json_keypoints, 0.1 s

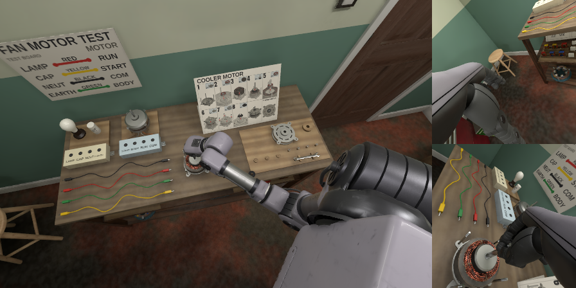R 449 -272 144, 8 -8 -99, 96 26 6, 0, tips 13 42 123, 21 47 122, 5 60 126, -12 43 56, -28 40 50. L 265 415 197, 0 0 -100, -99 -14 0, 96, tips 15 12 123, 26 -105 124, 5 -106 125, -16 -106 122, -40 -102 103. Base. Head -57 65. Camera 193 -51 953, 23 -35 -91, -84 -54 0
{"right": {"points": [439.7, -262.2, 262.8, 439.7, -274.3, 143.0, 458.9, -269.0, 144.2], "thumb": [12.9, 42.3, 123.0], "index": [20.5, 47.4, 121.6], "middle": [5.0, 59.9, 126.3], "ring": [-11.8, 43.0, 56.1], "little": [-27.8, 40.4, 50.4]}, "left": {"points": [265.3, 414.5, 317.5, 207.5, 406.5, 197.7, 322.3, 422.6, 197.3], "thumb": [15.0, 12.0, 123.1], "index": [25.9, -105.5, 124.4], "middle": [5.0, -106.2, 125.3], "ring": [-16.1, -106.3, 121.7], "little": [-39.7, -102.0, 103.2]}, "base": [0.0, 0.0, 0.000], "head": [-0.995, 1.134]}

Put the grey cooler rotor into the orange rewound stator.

{"right": {"points": [440.1, -262.7, 263.2, 440.2, -274.9, 143.4, 459.5, -269.7, 144.6], "thumb": [22.5, 80.9, 99.2], "index": [19.6, 35.4, 115.0], "middle": [5.0, 32.4, 108.2], "ring": [-11.7, 43.1, 56.1], "little": [-27.5, 40.1, 50.9]}, "left": {"points": [265.7, 414.2, 317.5, 207.9, 406.1, 197.7, 322.8, 422.3, 197.3], "thumb": [15.0, 11.9, 123.1], "index": [25.9, -105.4, 124.4]}, "base": [0.1, 0.2, 0.000]}
